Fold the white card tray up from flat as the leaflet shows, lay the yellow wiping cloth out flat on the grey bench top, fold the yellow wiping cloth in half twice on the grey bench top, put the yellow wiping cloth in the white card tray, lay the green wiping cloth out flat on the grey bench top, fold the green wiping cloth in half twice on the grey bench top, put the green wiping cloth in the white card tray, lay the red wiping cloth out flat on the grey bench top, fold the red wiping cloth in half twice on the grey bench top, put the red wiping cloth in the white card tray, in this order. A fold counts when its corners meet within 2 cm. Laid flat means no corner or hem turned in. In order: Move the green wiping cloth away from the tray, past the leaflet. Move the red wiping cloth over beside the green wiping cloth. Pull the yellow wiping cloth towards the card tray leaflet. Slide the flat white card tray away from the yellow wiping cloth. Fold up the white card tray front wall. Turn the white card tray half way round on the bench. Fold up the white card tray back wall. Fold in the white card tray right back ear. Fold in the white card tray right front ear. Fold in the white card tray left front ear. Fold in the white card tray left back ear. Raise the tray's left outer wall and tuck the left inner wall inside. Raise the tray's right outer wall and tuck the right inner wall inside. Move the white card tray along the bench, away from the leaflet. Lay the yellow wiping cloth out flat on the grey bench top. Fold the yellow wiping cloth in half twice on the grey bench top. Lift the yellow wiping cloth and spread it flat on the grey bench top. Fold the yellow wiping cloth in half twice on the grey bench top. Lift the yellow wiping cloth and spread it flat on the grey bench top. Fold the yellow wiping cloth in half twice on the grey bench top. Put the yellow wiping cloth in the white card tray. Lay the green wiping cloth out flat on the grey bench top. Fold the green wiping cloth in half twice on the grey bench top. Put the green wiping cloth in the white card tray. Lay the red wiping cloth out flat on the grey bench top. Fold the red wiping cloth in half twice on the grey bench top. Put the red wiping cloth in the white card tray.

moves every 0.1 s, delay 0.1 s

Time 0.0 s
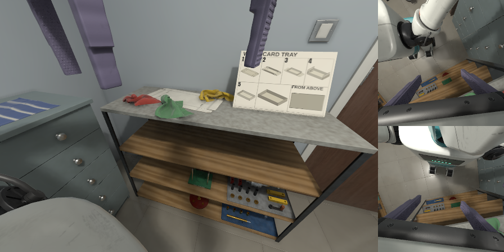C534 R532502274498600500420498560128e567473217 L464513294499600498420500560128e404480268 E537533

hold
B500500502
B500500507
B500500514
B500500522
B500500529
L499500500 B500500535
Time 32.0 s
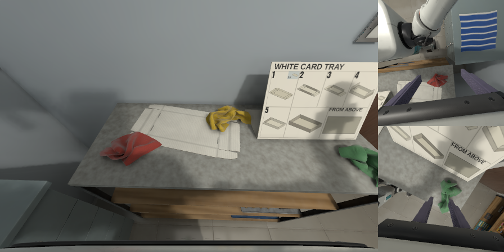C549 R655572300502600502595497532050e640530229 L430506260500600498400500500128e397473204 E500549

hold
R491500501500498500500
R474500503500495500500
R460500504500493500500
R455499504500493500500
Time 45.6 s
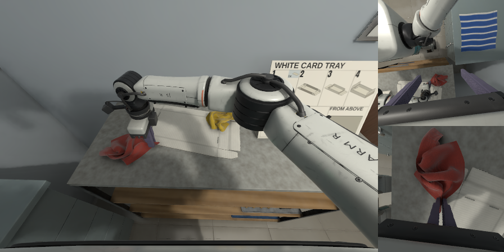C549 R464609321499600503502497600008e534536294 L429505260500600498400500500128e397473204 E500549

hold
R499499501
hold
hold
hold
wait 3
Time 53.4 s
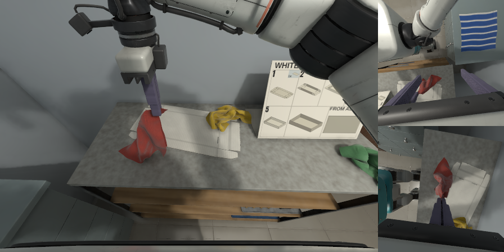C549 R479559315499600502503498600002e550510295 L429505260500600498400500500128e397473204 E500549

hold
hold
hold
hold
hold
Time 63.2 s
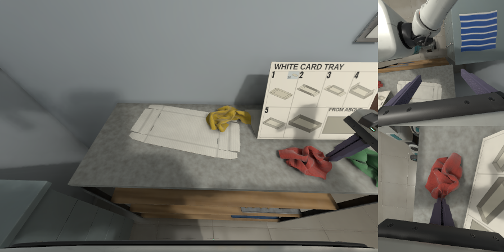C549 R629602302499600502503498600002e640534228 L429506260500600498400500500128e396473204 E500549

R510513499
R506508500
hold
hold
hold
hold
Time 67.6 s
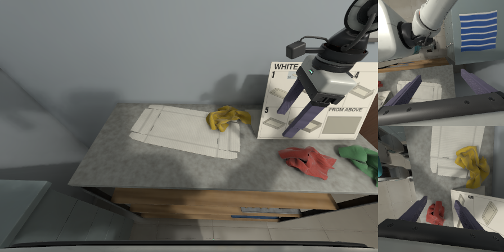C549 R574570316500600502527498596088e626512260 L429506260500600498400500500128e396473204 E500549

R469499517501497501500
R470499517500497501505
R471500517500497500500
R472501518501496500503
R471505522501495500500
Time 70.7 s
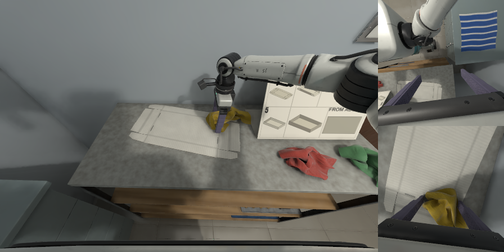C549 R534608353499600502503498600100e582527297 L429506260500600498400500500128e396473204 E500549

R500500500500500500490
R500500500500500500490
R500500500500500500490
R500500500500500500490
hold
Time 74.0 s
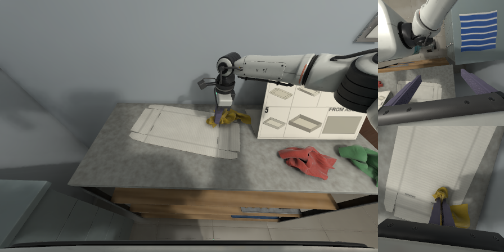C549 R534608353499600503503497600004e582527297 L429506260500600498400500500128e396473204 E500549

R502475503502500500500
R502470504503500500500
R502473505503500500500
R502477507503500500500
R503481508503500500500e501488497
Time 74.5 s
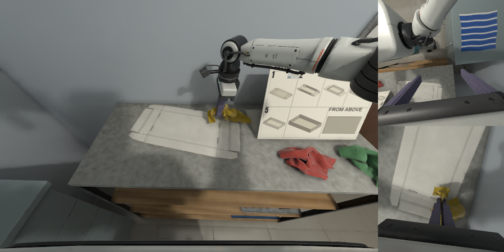C549 R535597354499600507503493600004e584521295 L430506260500600498400500500128e396473204 E500549

R504485510505500500500
R505488513507500500500
R507491517508500500500
R508492520508500500500
R509493522508500499500
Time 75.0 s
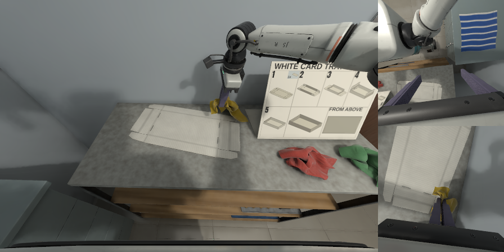C549 R538588362499598518503482598004e586517294 L429506260500600498400500500128e397473204 E500549

R509495522507500499500
R506497514505500500500
hold
R500500500
hold
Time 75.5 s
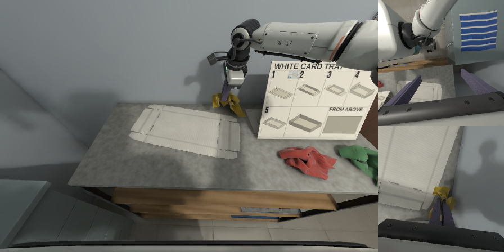C549 R540586368499596527503473596004e587516293 L430506260500600498400500500128e397473204 E500549

hold
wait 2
L499502502500500498500
L497505504500499496500e495503499
L495507506500499494500
L495509507500499492500e488509500
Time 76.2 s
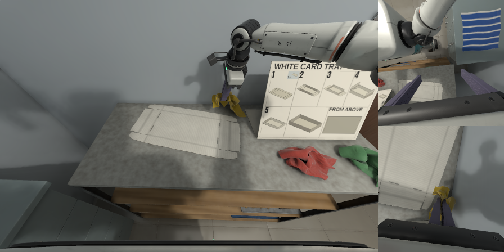C549 R540587368499596527503473596004e587517293 L429507261504600498400504499128e395474204 E500549

L494513509500499490500e486512500
L494516512500498488500
L494518514500498485500e481519502
L494520515500498484500e480521501
L496523517500498483500e478524503
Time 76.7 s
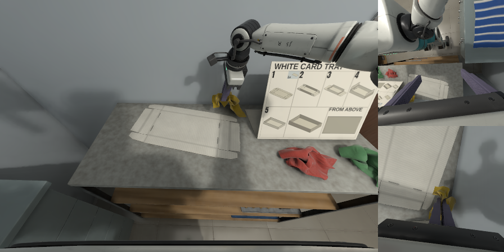C549 R540587368499596527503473596004e587516293 L426515267527596498404527497128e387481205 E500549

L498527519500498481500e477528505
L501531520499498480500e477531506
L504533521499497479500e477534508
L508535521498497478500e478537511
L514538521497498478500
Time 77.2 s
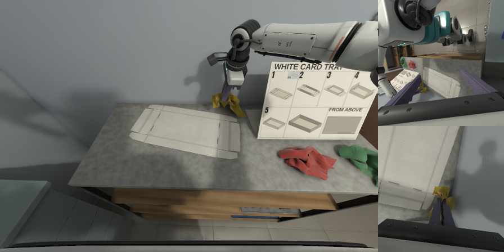C549 R540587368499596527503473596004e587517293 L427530278561579499421561492128e375497208 E500549

L519540522496498478500
R500500501 L525541521495498478500
L529541520495498479500e489545521
L532541519495499481500
L534541519494500485500
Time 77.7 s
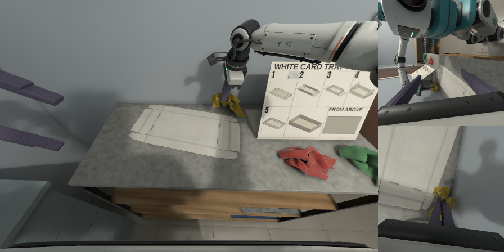C549 R540587369499596527503473596004e587516294 L439549290588547495453587483128e365521218 E500549

L534540519494502489500e500548534
L533539521496503494500e506543537
L532537522498505499500e511535541
L531537522498507504500e515530545
L532536523499508508500e520522548
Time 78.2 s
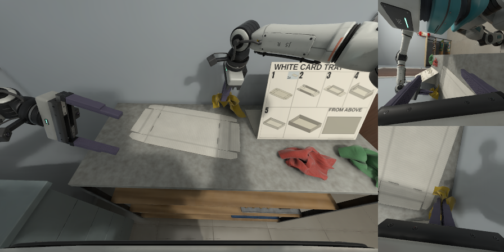C549 R540587369500596527503473596004e587517294 L456571301593533485464591479128e367546238 E500549

L532535524501509511500e524514550
L532533523502509513500
L531531522503509516500e529500548
L528528522504509518500
L524524522506509520500e534485543
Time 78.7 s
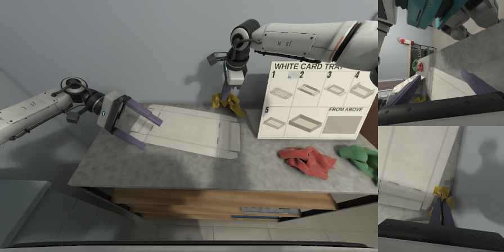C549 R540586369499596527503473596004e587516293 L474589313578554470441580489128e381553265 E500549

L520521522507508520500
L515517524509507521500e534477534
L511514525510506521500
L507508527511505521500e534474525
L503504527511504520500
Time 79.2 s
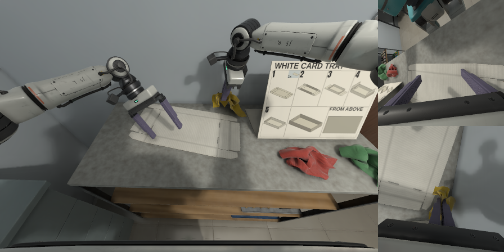C549 R540586369499596527503473596004e587516293 L483600325547583470415552509128e400543286 E500549

L500500527511504519500e531473516
L498497526511503517500
L497493526511502516500
L496492523510501514500e523479507
L497490520509501512500
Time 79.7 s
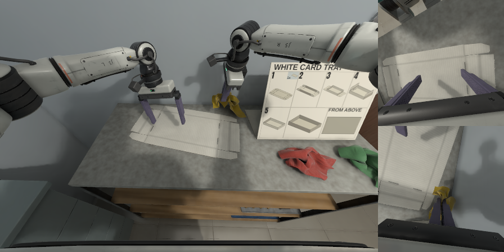C549 R540587369499596527503473596004e587517294 L482601339515598486404518522128e417532295 E500549

L497490517508501510500
L497492514506501507500
L498494510504500505500
L499496506503500503500
hold
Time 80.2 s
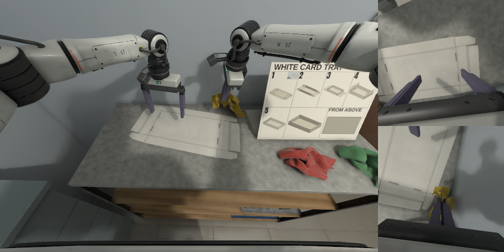C549 R540587369499596527503473596004e587517294 L480598347500600497403501524128e425524296 E500549

hold
hold
L500511500500500500497
L500522500500500500495
L501526501
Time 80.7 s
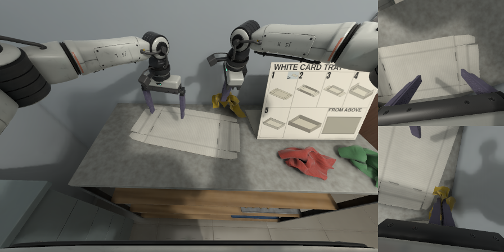C549 R540587369499596527503473596004e587517294 L480601347500600498403500524128e425525297 E500549

L501522501500500500497
L501519500
L501515499
L501513499
L500511499e500502500
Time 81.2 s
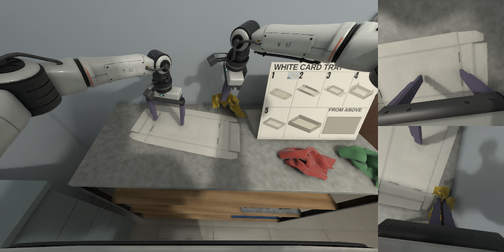C549 R540587369499596527503473596004e587517294 L481611347500600498403500524120e426531297 E500549

L500510499
L500509500
L500507500
L500506501
hold
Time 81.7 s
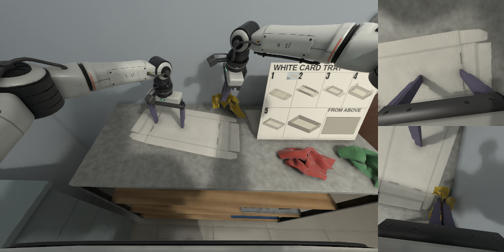C549 R540587369499596527503473596004e587517294 L481615347500600498403500524120e427532298 E500549

hold
L499506492500498500500
L498506484500497500500
L497506478499496500500
L497506476499496500500
L497506477499496500500
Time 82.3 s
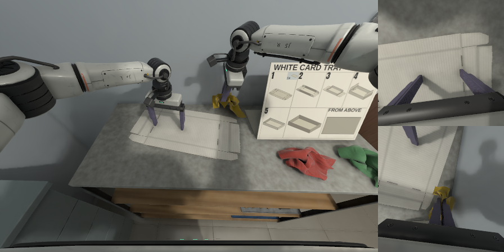C549 R540588369499596527503473596004e587517294 L480615343500600499402500520120e422531296 E500549

L496506477498497500500
L496506476498496500500
L496506477499496500500
L497506477498496500500
L496507476498496500500
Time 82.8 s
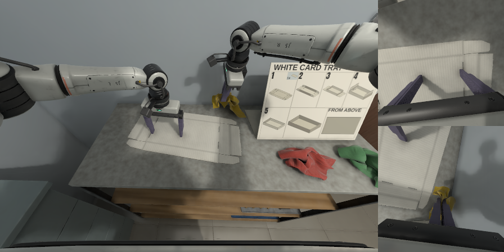C549 R540587369499596527503473596004e587517294 L479615332500600499401500514120e415530294 E500549

L496507477498497500500e491497496
L497507477498496500500
L497508475498496500500
L497508475498496500500
L497508474498496500500
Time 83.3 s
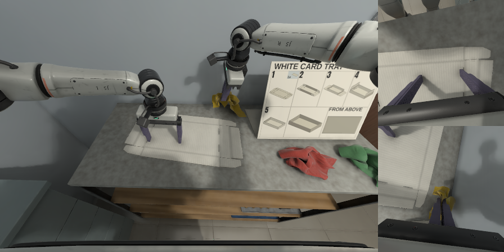C549 R540587369499596527503473596004e587517294 L479614322500600500400500507120e410526292 E500549

L497508476498497500500
L497508483498498500500
hold
hold
hold
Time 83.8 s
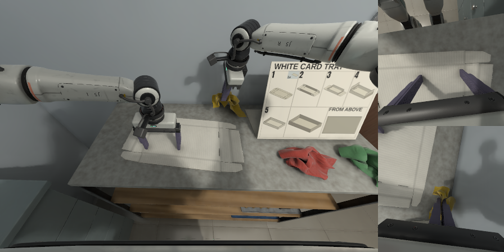C549 R540587369499596527503473596004e587517294 L478614315500600499400500503120e407526290 E500549

R501509502
R502518504501500500500
R503521504
R503519504501499500500
R504519505502500500500 L499508496
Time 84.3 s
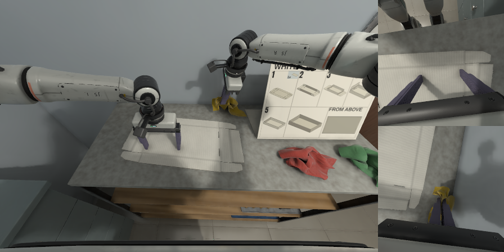C549 R541593370499596527503473596004e587519294 L478614315500600499400500503120e407526290 E500549

R504519505
R503520505501500500500
R502519505
R501513503501500500500
hold
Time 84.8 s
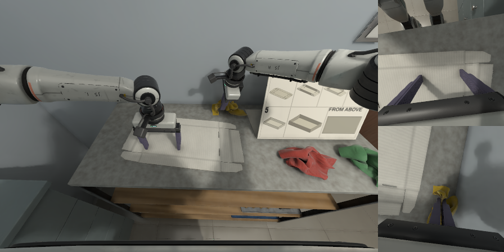C549 R543604372499596529503471596004e587525295 L478614315500600499400500503120e407526290 E500549

hold
hold
R500500501500500500536
hold
hold
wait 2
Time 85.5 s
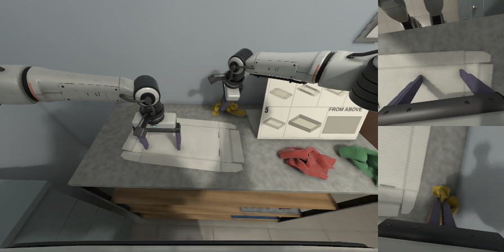C549 R543604373499595530503470595016e587526295 L478614315500600499400500503120e407526290 E500549

hold
hold
hold
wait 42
R500500500
R500495499
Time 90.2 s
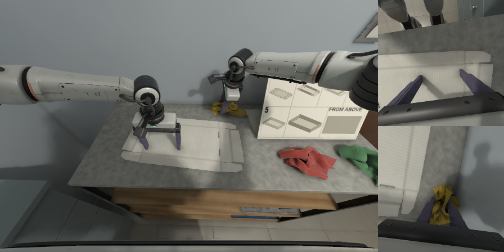C549 R543604372499595530503470595040e587526295 L478614315500600499400500503120e407526290 E500549

R500490499
R499484499
R499479498
R500478496
R500480494499500500508
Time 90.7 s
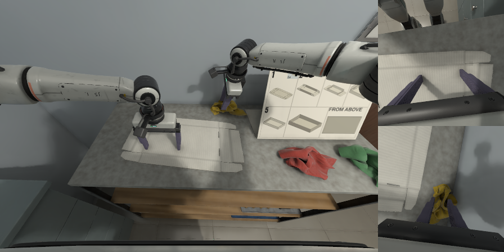C549 R543596371499595530503470595040e588522294 L478614315500600499400500503120e407526290 E500549

R499483490496500500500
R498484487494500500516
R497486481493500500500e499488498
R497487475492500500524
R496488470492500500500
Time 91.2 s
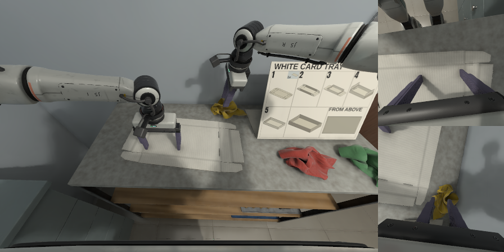C549 R542587364499598522503478598040e589517293 L478614315500600499400500503120e407526290 E500549

R494489467492500500532
R493490463492500500500
R492490459492500500535
R492492454492500500500
R491493455492500500500
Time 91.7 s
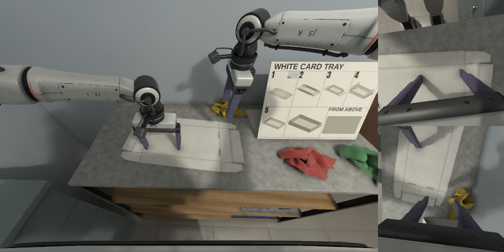C549 R539581344499600508503492600080e594512290 L478614315500600499400500503120e407526290 E500549

R494496472
R498499491
hold
hold
hold
